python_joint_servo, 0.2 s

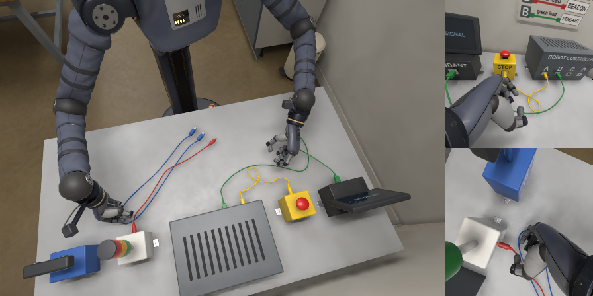R joints 5 44 12 94 45 -91 118, 498 -476 60, 53 52 -68, -26 -66 -70, 14, tips 17 26 107, 18 68 108, 7 43 74, -10 40 66, -21 39 60. L joints 42 35 -58 89 67 -35 41, 582 39 76, -12 -69 -72, -98 17 0, 14, tips 17 -27 106, 17 -68 108, 6 -44 74, -10 -40 66, -21 -40 59. Torso joints 781. Base. Camera 710 -274 826, -31 23 -92, 55 84 2
right.servo_j([0.092, 0.761, 0.204, 1.647, 0.789, -1.591, 2.053])
right.gripper.move(0.014)
right.move_thumb(0.017, 0.026, 0.107)
right.move_index(0.018, 0.068, 0.108)
right.move_middle(0.007, 0.043, 0.074)
right.move_ring(-0.010, 0.040, 0.066)
right.move_little(-0.021, 0.039, 0.060)
left.servo_j([0.736, 0.610, -1.005, 1.548, 1.165, -0.617, 0.712])
left.gripper.move(0.014)
left.move_thumb(0.017, -0.027, 0.106)
left.move_index(0.017, -0.068, 0.108)
left.move_middle(0.006, -0.044, 0.074)
left.move_ring(-0.010, -0.040, 0.066)
left.move_little(-0.021, -0.040, 0.059)
torso.move(0.781)
base.move(0.000, 0.000, 0.000)

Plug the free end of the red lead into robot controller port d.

right.servo_j([0.025, 0.789, 0.253, 1.726, 0.831, -1.586, 1.974])
right.move_middle(0.007, 0.044, 0.073)
right.move_little(-0.021, 0.039, 0.059)
left.move_middle(0.006, -0.043, 0.074)
left.move_ring(-0.010, -0.040, 0.067)
